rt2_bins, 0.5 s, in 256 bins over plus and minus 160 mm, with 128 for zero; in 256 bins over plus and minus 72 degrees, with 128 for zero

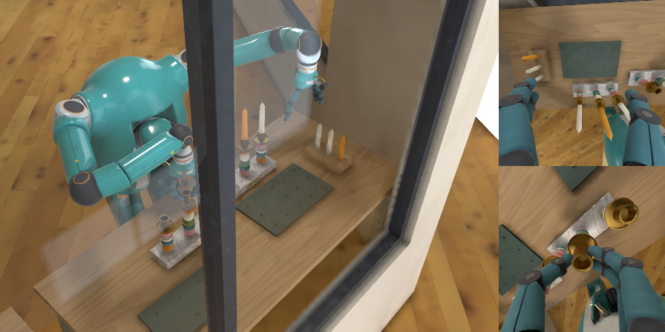R 363 -61 220, 0 0 -100, -53 -85 0, 21, tips 0 -21 146, 12 17 146, -12 18 146. L 445 367 394, 0 0 -100, 0 -100 0, 126, tips 0 75 145, 12 -74 147, -12 -74 147. Base. Camera 1395 -740 1432, -55 50 -67, 67 74 1

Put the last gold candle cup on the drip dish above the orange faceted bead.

0 128 128 124 128 128 128 242 128 128 128 128 128 128 128 128 128 128 128 128 128 128 128 0 128 128 128 128 128 128 128 128 128 128 128 128
